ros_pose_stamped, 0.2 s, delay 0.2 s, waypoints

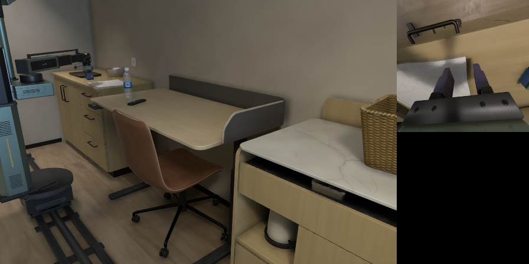R 609 442 484, 0 0 -100, 3 100 0, 42. Base. Camera -420 -2339 915, 61 72 -33, 76 -65 0
pose: {position: {x: 0.6090, y: 0.4417, z: 0.4844}, orientation: {x: -0.014, y: -1.000, z: 0.000, w: 0.000}}
gripper: {position: 0.0421}
base: {forward: 0.0000, left: 0.0000, turn_left: 0.000}

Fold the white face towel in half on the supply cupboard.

pose: {position: {x: 0.6091, y: 0.4417, z: 0.4642}, orientation: {x: -0.014, y: -1.000, z: 0.000, w: 0.001}}
